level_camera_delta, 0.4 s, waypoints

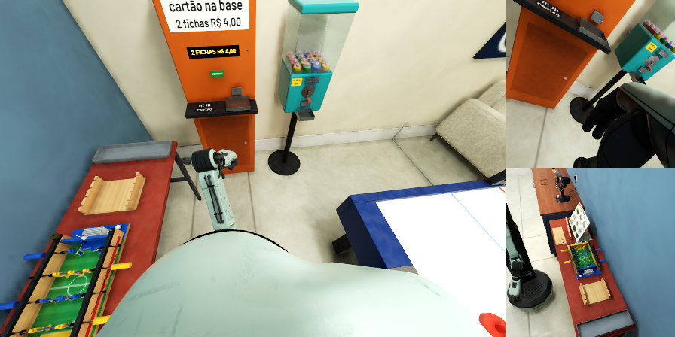R -131 646 462, 0 100 0, 32 0 95, 39, tips 20 27 149, 31 85 150, 8 85 150, -13 48 80. Base. Head -23 54. Camera 831, 0 80 59, 100 0 0

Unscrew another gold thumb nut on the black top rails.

R500500500500500500501t500500500m500500500r500500500 B538500500
